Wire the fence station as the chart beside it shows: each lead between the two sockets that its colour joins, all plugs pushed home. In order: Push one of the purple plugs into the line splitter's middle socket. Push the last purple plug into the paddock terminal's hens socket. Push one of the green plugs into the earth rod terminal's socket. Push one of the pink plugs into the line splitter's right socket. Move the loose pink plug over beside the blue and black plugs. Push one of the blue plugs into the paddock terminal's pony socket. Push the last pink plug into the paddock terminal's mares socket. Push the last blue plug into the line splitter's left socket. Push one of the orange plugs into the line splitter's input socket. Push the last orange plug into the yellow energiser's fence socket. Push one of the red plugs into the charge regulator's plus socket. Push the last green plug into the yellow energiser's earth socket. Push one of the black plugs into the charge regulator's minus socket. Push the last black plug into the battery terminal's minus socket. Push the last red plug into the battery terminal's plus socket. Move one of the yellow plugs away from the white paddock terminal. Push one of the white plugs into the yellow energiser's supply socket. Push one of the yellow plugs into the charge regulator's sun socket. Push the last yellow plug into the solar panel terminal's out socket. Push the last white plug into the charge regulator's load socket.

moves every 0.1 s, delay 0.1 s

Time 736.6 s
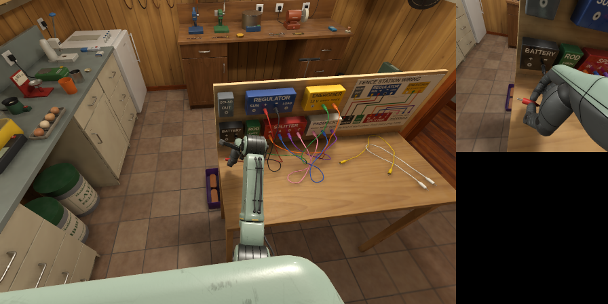C548 R501677396461592502532512594000t523541628i525567631m508554576r487552567e514653288 E583548

R499496512492512502500m500501499
R499497510492510502500
R499497509492509502500t501505498i501495498
R499498507494508501500i501496498
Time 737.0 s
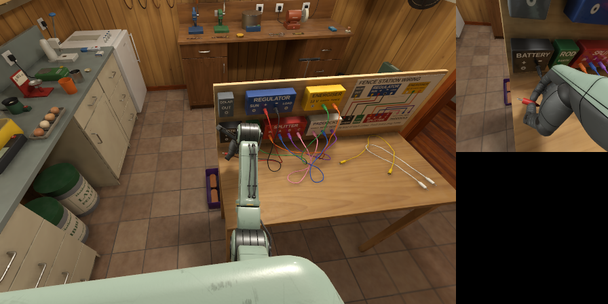C548 R500675401458591497548525584000t523541628i525567631m508554576r487552567e513647297 E583548

R500499505495506501500t500504498m500499501r500500501
R500499503497503501500t500503498i500497498m500499502r500499502
R500499502498502500500m500499502
Rm500500502
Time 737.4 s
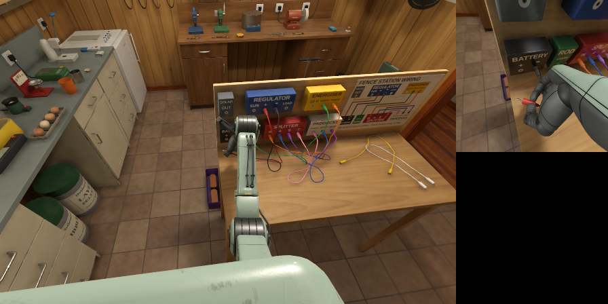C548 R500674404455589494554532578000t523541628i525567631m508554576r487552568e513643302 E583548

Rr500500501
hold
hold
R500499500501501500500
R500499500503502499500
